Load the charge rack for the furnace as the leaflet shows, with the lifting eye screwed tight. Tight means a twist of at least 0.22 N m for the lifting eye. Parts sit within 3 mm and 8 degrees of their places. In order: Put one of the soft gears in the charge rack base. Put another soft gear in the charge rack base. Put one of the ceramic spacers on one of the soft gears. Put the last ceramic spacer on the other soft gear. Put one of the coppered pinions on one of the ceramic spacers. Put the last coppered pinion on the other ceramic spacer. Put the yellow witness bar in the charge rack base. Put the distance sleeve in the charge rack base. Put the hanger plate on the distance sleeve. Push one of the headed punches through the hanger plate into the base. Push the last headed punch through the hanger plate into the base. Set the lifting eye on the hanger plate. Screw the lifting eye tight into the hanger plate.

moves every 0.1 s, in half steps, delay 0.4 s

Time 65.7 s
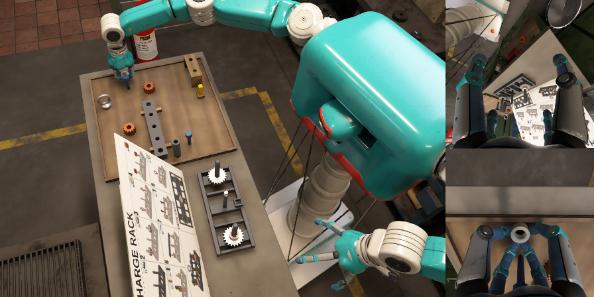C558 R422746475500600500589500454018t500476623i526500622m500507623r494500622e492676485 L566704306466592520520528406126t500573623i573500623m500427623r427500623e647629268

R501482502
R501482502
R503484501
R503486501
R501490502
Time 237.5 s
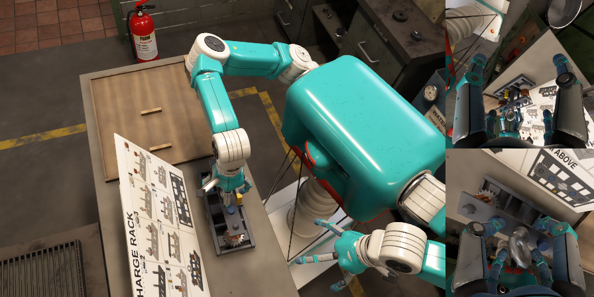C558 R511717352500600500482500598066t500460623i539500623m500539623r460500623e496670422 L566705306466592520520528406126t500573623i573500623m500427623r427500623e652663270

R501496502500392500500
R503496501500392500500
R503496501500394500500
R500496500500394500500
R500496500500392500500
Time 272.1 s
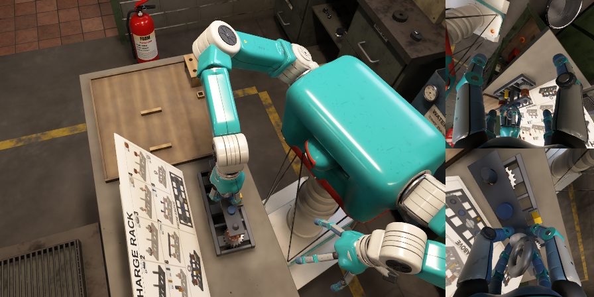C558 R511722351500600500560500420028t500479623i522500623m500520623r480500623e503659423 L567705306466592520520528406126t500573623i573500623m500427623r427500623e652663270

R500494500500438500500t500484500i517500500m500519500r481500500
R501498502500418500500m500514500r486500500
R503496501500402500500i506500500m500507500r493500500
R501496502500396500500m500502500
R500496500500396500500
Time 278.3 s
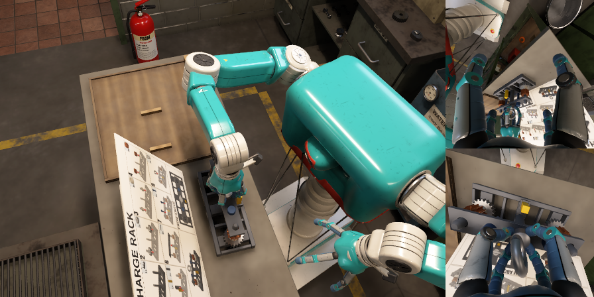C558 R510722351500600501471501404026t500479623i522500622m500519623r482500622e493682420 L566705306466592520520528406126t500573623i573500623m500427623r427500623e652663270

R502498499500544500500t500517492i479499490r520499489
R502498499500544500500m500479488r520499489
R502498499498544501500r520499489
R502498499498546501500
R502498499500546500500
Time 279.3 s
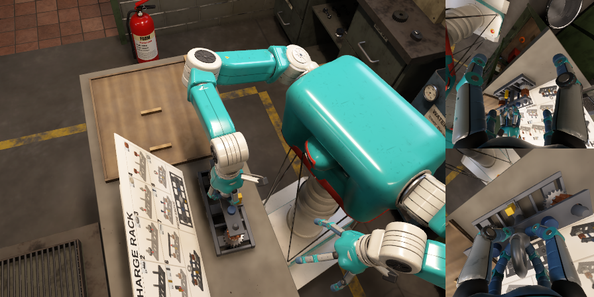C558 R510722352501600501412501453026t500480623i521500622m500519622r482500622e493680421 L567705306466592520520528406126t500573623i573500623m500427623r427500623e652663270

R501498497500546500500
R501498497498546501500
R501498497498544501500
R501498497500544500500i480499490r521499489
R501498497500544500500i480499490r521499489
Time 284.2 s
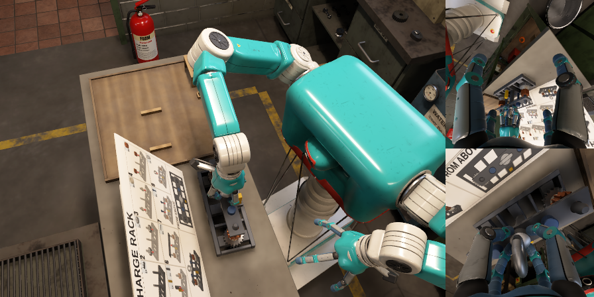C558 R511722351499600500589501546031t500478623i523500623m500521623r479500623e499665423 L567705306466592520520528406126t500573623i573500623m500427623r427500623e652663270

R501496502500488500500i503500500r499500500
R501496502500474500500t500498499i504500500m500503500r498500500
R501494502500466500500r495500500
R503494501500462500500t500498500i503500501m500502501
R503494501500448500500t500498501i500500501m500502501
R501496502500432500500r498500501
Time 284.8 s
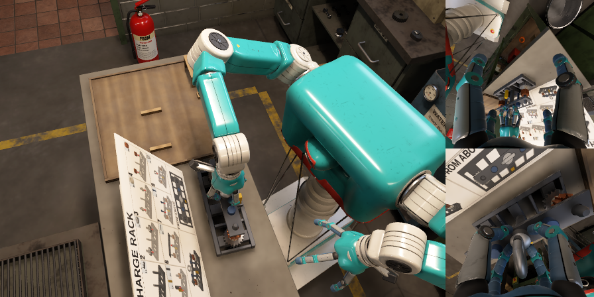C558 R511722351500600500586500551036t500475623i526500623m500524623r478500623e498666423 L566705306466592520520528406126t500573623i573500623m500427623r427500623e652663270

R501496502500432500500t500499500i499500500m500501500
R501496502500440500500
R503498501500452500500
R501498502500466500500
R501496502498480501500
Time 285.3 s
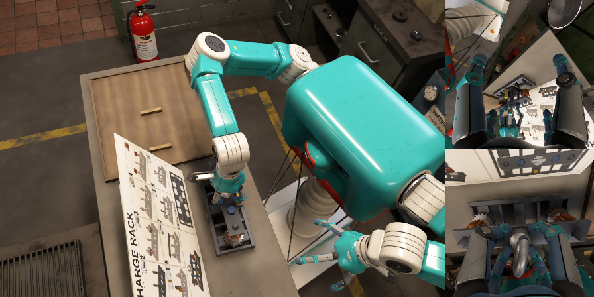C558 R511721352500600500547500588041t500473624i528500623m500527623r473500623e497669423 L566705306466592520520528406126t500573623i573500623m500427623r427500623e652663270

hold
R503496501500500500500
hold
hold
R501498502t500501500i499500500m500499500r501500500
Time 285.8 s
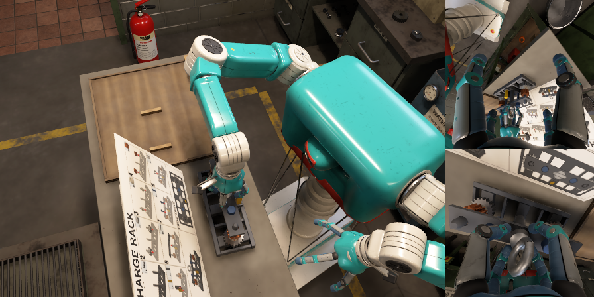C558 R511722352500600499521501598042t500472623i528500623m500527623r472500623e496671423 L566705306466592520520528406126t500573623i573500623m500427623r427500623e652663270

Rt500505499i493500498m500493498r507500498
Rt500503500i497500500m500497500r504500500
Rt500505500i496500500m500496500r505500500
Rt500504501i497500501m500497501r504500501
Rt500504500i496500500m500496500r505500500
Rt500505500i495500500m500495500r505500500
Rt500500499i500500499m500495500r503500500
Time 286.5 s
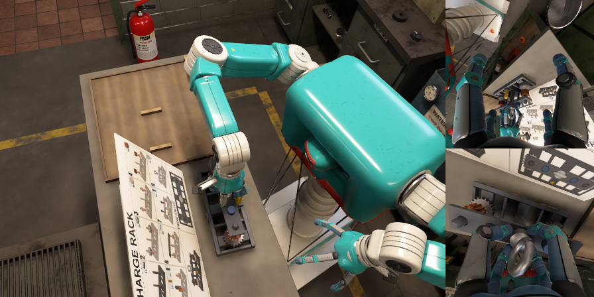C558 R511722352500600500522500598035t500476623i524500622m500524622r476500623e496671423 L566705306466592520520528406126t500573623i573500623m500427623r427500623e652663270

Rt500510496i487500494m500487494r513500494
Rt500519490i474500486m500475486r525500485
Rt500525485i466500478m500468477r533500476
Rr532500477
Ri468500479r532500478
Rm500469479
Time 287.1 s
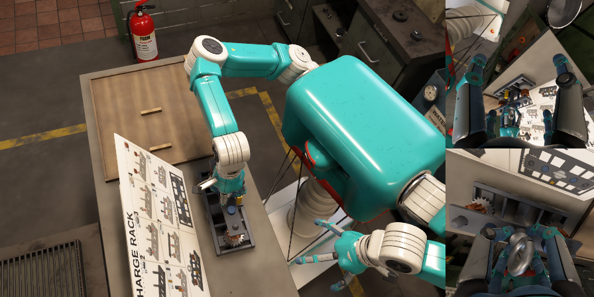C558 R511722352500600500522500598028t500479623i522500623m500520624r480500624e496671423 L567705306466592520520528406126t500573623i573500623m500427623r427500623e652663270

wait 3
R501498502500504500500
R501500502500506500500
R501500502500506500500
R501502502500508500500
R501502502500508500500
R501500502500508500500
R501500502500508500500
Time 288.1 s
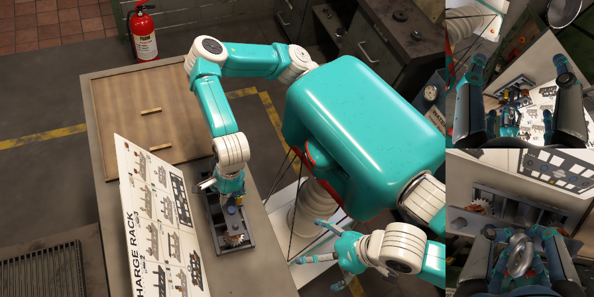C558 R511722352500600499524501597025t500481623i520500622m500519622r482500622e496671423 L567705306466592520520528406126t500573623i573500623m500427623r427500623e652663270

R501500502500506500500
R501500502500504500500
R501500502500504500500
R501500502500504500500
R501500502500504500500
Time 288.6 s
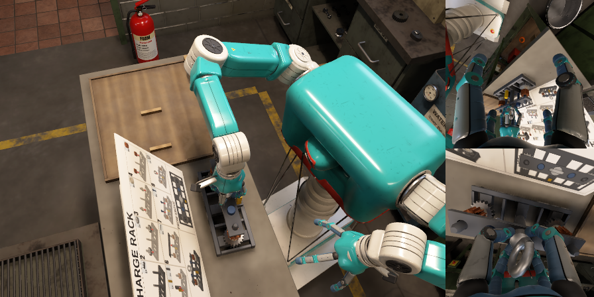C558 R511722352500600499531501595025t500481623i520500622m500519622r482500622e496671423 L567705306466592520520528406126t500573623i573500623m500427623r427500623e652663270

hold
R501500502500504500500
hold
R501500502500504500500
hold
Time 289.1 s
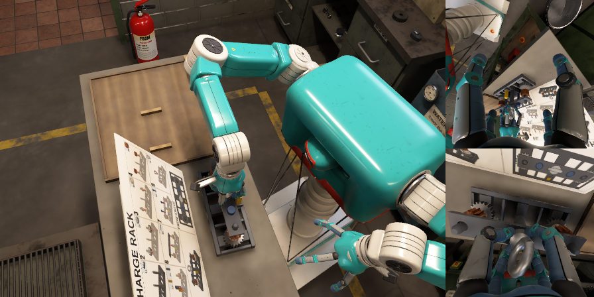C558 R511722352500600499533501595025t500481623i520500622m500519622r482500622e496671423 L567705306466592520520528406126t500573623i573500623m500427623r427500623e652663270

R501500502500504500500
R501500502500504500500
R501500502500504500500
R501500502500504500500
R501500502500504500500
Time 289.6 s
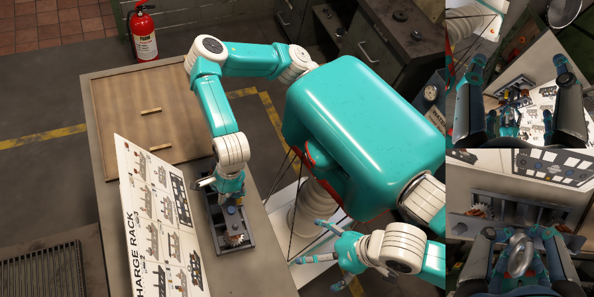C558 R511722352500600499534501594025t500481623i520500622m500519622r482500622e496670423 L567705306466592520520528406126t500573623i573500623m500427623r427500623e652663270

R501500502500504500500
R501500502500504500500
R501500502500504500500
R501500502500504500500
R501500502500504500500
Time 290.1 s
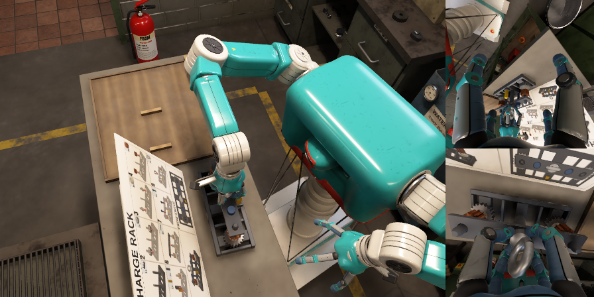C558 R511722352500600499536501593025t500481623i520500622m500519622r482500622e496670423 L567705306466592520520528406126t500573623i573500623m500427623r427500623e652663270

R501500502500504500500
R501500502500504500500
R501500502500504500500
R501500502500504500500
R501500502500506500500
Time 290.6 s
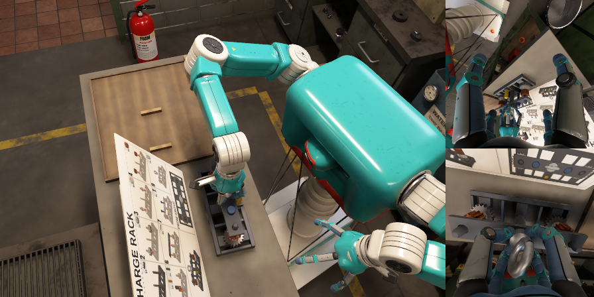C558 R511722352500600499538501592025t500481623i520500622m500519622r482500622e496670423 L567705306466592520520528406126t500573623i573500623m500427623r427500623e652663270

hold
R501500502500504500500
R501500502500504500500
hold
R501500502500504500500
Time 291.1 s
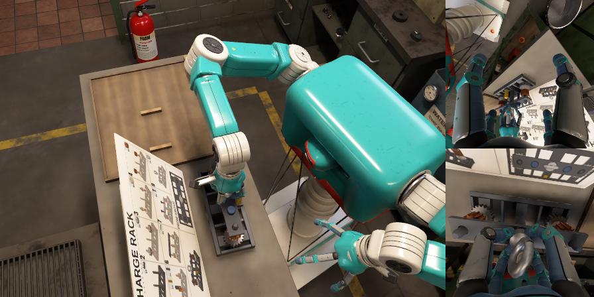C558 R511722352500600499540501591025t500481623i520500622m500519622r482500622e496670423 L567705306466592520520528406126t500573623i573500623m500427623r427500623e652663270

hold
R501500502500506500500
hold
Rt500523486i468499479m500469478r531499478
R501498502500500500500i468499479r531499478
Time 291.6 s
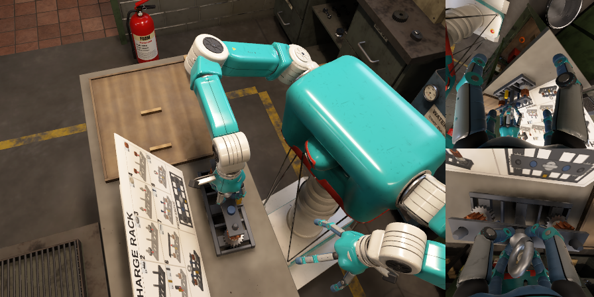C558 R511722352500600499542501591025t500481623i520500622m500519622r482500622e496670423 L567705306466592520520528406126t500573623i573500623m500427623r427500623e652663270

Ri468499479r531499478
Ri468499480r531499479
Ri468499480r531499479
Ri468499480r531499479
Ri468499480r531499479
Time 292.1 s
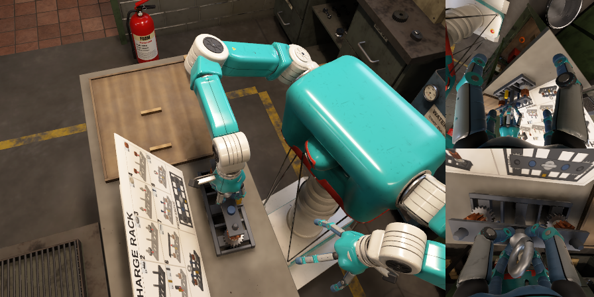C558 R511722352500600499542501591025t500481623i520500622m500519622r482500622e496670423 L566705306466592520520528406126t500573623i573500623m500427623r427500623e652663270

R501498502500504500500i469499480r531499479
R501498502500506500500i469499480r531499479
R501498502500506500500i469499480r531499479
R501498502500506500500i469499480r531499479
R501498502500508500500i469499480r531499479
R501498502500508500500i469499480r531499479
R501498502500506500500i469499480r531499479
Ri469499480r531499479
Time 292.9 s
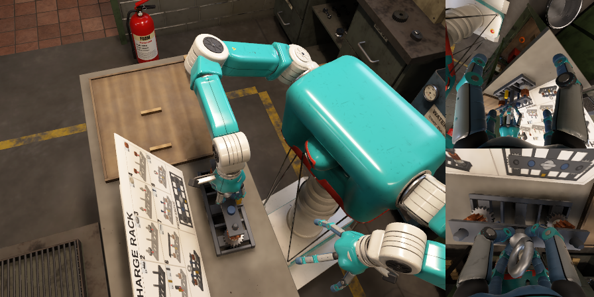C558 R511722352500600499545501589025t500481623i520500622m500519622r482500622e496670423 L567705306466592520520528406126t500573623i573500623m500427623r427500623e652663270

R501498502500504500500i469498480r531499479
Ri469498480r531498479
Ri469498480r531498479
Ri469498480r531498479
Ri469498480r531498479
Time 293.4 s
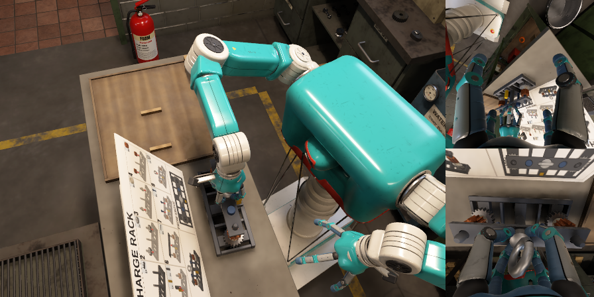C558 R511722352500600499548501588025t500481623i520500622m500519622r482500622e496670423 L567705306466592520520528406126t500573623i573500623m500427623r427500623e652663270

Ri469498480r531498479
Ri469498480r531498479
Ri469498480r531498479
Ri469498480r531498479
Ri469498480r531498479
Ri469498480r531498479
Ri469498480r531498479
Rt500522487i470498481m501470480r530498480
Rt500511495i484499493m500484492r516499492
Rt500499500i500500501m500500501r500500501
Rt500498500i501500500m500501500r499500500
Rt500498500i503500500m500503500r498500500
Rt500497499i503500499m500504499r497500499
Rt500495500i506500500m500506500r493500500
Rt500494500i507500500m500507500r492500500
Ri507500501m500507501r491500501
R502498499i506500501m500507501r493500501
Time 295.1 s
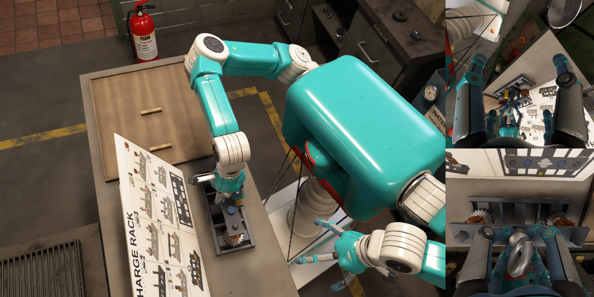C558 R511722352500600499549501587031t500477623i523500623m500522622r479500623e496670423 L567705306466592520520528406126t500573623i573500623m500427623r427500623e652663270

Rt500497501i507500501m500507501r493500501
R503496501t500492500i513500500m500514500r487500500
R501494502t500496501i510500501m500511501r490500501
R501492502t500492500i514500500m500515500r488500500
R501490502t500493500i505500500m500506500r496500500
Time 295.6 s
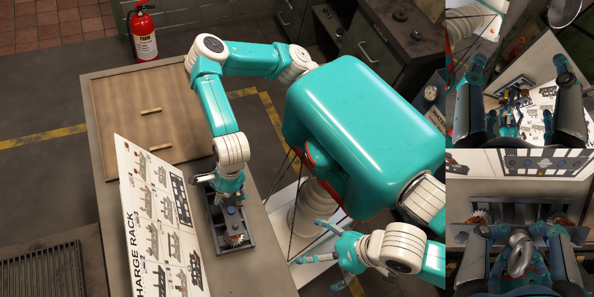C558 R511722352500600499549501587045t500471623i530500623m500529622r471500623e496670423 L567705306466592520520528406126t500573623i573500623m500427623r427500623e652663270

R503486501t500490500i505500500m500506500r494500500
R503480501t500491500i504500500r495500500
R503472501t500491500i506500500m500506500r493500500
R500462500t500490500i507500500m500506500r493500500
R500450500i507500500m500507500r493500500
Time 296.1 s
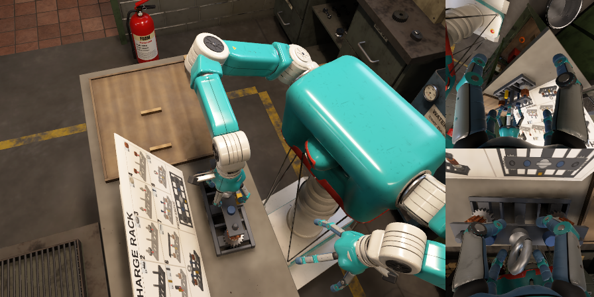C558 R511721352500600499549501587069t500461623i543500623m500543623r458500623e496669423 L566705306466592520520528406126t500573623i573500623m500427623r427500623e652663270

R503444501t500490500i508500500m500508500r492500500
R504442502t500494500i508500500m500508500r492500500
R501444502t500490500i510500500m500510500r490500500
R501452502t500496500i506500500m500507500r493500500
R501462502t500489500i512500500m500512500r488500500
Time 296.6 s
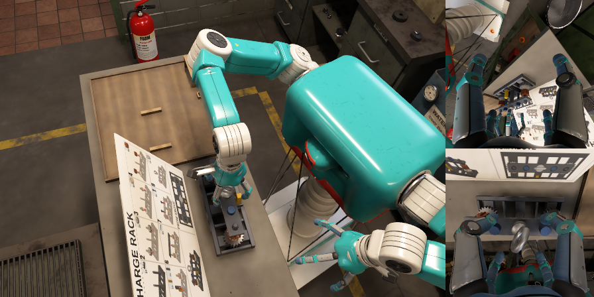C558 R511712352500600499549501587090t500447624i551500623m500551623r449500623e498666423 L566705306466592520520528406126t500573623i573500623m500427623r427500623e652663270

R501474502t500489500i513500500m500513500r487500500
R500484500
hold
hold
R501496502
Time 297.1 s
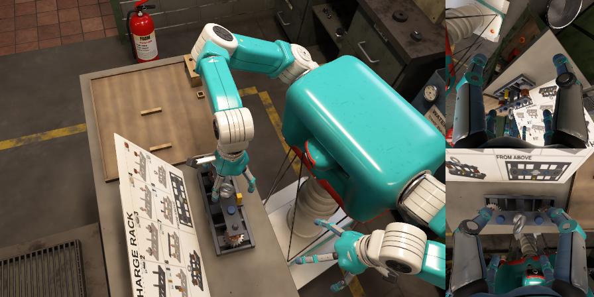C558 R511700352500600499549501587118t500434624i565500624m500565623r435500624e501661423 L566705306466592520520528406126t500573623i573500623m500427623r427500623e652663270

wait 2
R501490513
R501486525
R497480543500502500500
R492478558502504499500
R486480571502508499500
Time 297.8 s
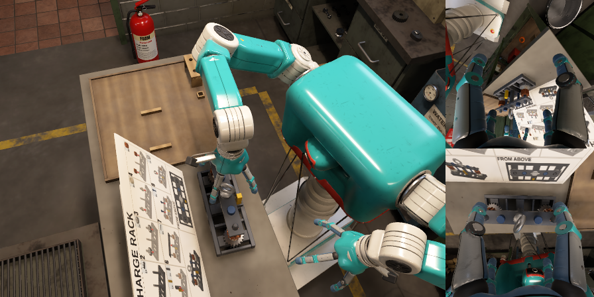C558 R511699352500600499549501587126t500427624i573500623m500573623r427500623e502661423 L566705306466592520520528406126t500573623i573500623m500427623r427500623e652663270

R480486581500512500500
R478492586500516500500
R477494587500518500500e490498587
R477494585502518499500
R479492584502518499500
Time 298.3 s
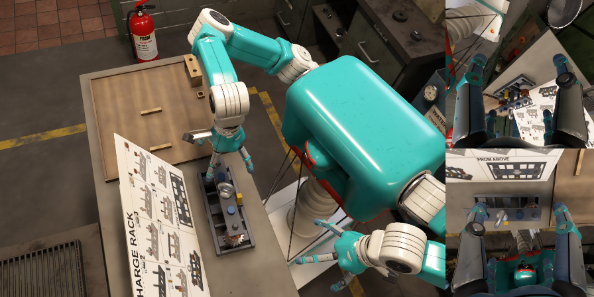C558 R508695369500600500554500584126t500427624i573500623m500573623r427500623e498659438 L566705306466592520519528406126t500573623i573500623m500427623r427500623e652663270

R478494578500518500500
R477496569500516500500
R481498559500514500500
R487500554500512500500
R493500543502510499500
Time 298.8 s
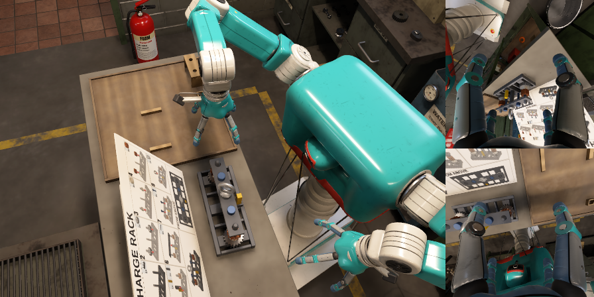C558 R502694389500600500566500575126t500427624i573500623m500573623r427500623e496659457 L566705306466592520519528406126t500573623i573500623m500427623r427500623e652663270

R495498535502506499500
R496496525500504500500
R497494518500504500500
R498494513
R500496507
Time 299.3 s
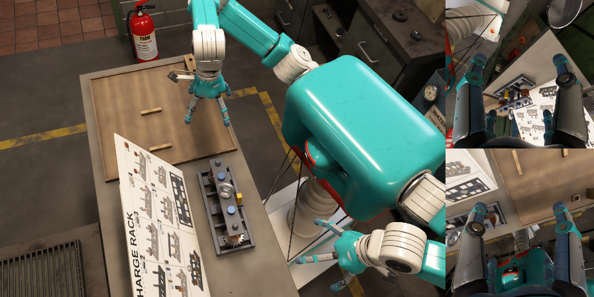C558 R498695403500600500574500567126t500427624i573500623m500573623r427500623e497662472 L567705306466592520520528406126t500573623i573500623m500427623r427500623e652663270

R500496504
hold
hold
hold
hold
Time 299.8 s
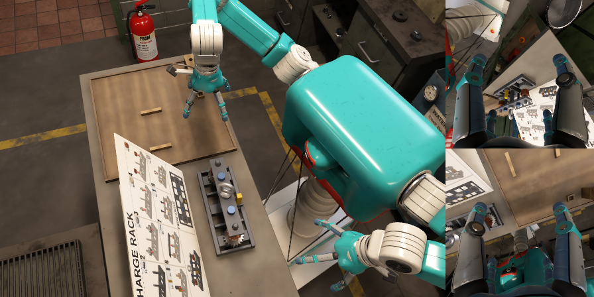C558 R497694407500600500576500565126t500427624i573500623m500573623r427500623e498663476 L566705306466592520520528406126t500573623i573500623m500427623r427500623e652663270

hold
hold
hold
hold
hold
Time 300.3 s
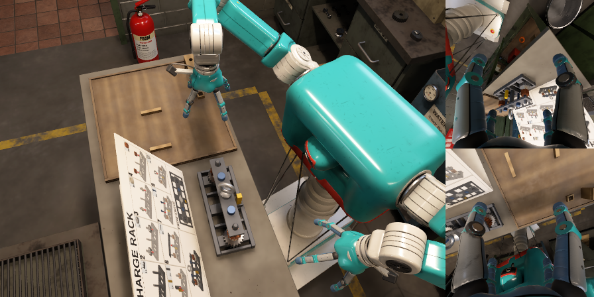C558 R497694407500600500576500565126t500427624i573500623m500573623r427500623e498663476 L566705306466592520520528406126t500573623i573500623m500427623r427500623e652663270

hold
hold
hold
hold
hold
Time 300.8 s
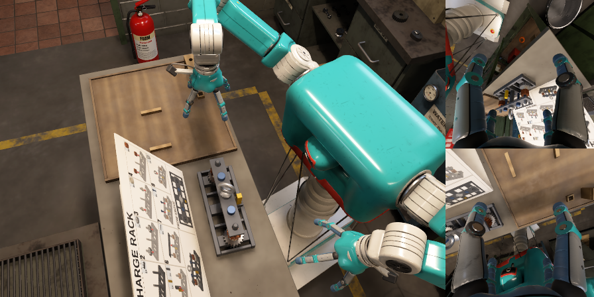C558 R497694407500600500576500565126t500427624i573500623m500573623r427500623e498663476 L567705306466592520520528406126t500573623i573500623m500427623r427500623e652663270

done
